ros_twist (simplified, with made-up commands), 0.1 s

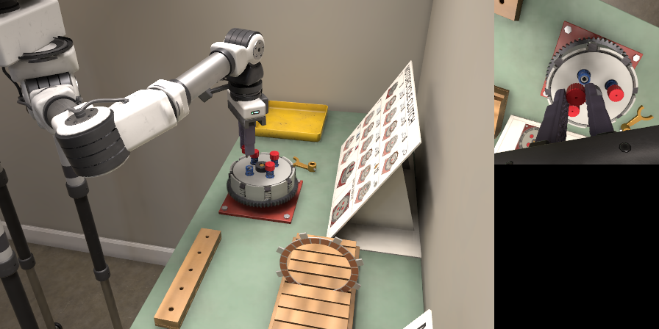R 649 72 162, 0 0 -100, -57 82 0, 20. Base. Camera 895 -813 685, -23 82 -53, 97 25 -3

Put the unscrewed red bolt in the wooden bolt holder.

twist: {linear: {x: -0.049, y: -0.141, z: -0.008}, angular: {x: -0.01, y: -0.01, z: -2.08}}
gripper: {position: 0.000}
cmd_vel: {linear: {x: 0.000, y: 0.000}, angular: {z: 0.00}}
